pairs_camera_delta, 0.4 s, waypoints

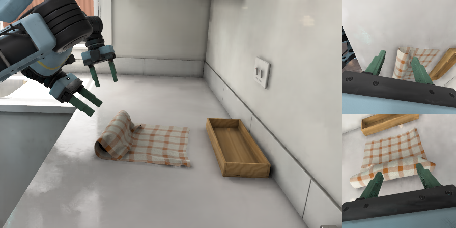R -230 -21 975, 79 60 16, -6 32 -94, 77. L -239 -121 1207, 27 96 9, 96 -25 -14, 60. Base. Camera 433, 6 -94 -33

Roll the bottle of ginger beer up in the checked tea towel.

R: position x=-2 y=+18 z=+9 | L: position x=+1 y=+1 z=+1 grip=+1
